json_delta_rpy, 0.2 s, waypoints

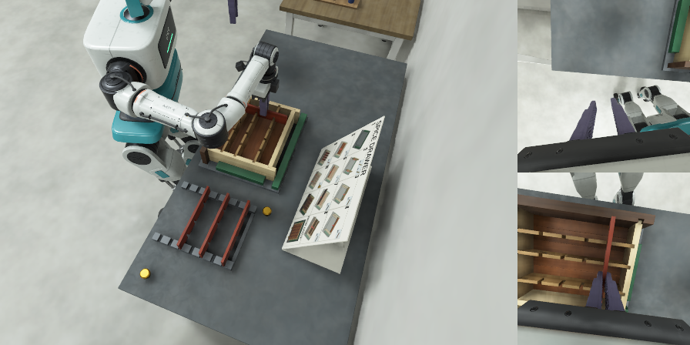R 470 -106 96, 0 0 -100, 32 95 0, 7. L 331 301 196, 0 0 -100, -9 -100 0, 34. Base. Camera 483 -911 1021, -2 50 -86, 100 4 0

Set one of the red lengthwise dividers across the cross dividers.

{"right": {"position": {"x": -1.0, "y": 1.0, "z": -3.8}, "rotation": {"roll": -0.5, "pitch": -0.5, "yaw": 0.5}, "grip": 0.00}, "left": {"position": {"x": -0.1, "y": 0.0, "z": 0.0}, "rotation": {"roll": 0.7, "pitch": -0.2, "yaw": 0.0}}}
